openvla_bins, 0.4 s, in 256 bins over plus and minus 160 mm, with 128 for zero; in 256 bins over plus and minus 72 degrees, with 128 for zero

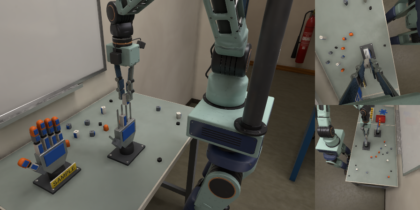R -116 -39 867, -1 88 48, 88 24 -42, 21. Base. Camera 644, 1 -88 -48

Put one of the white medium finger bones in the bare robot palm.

128 131 129 128 128 128 0 128 128 128
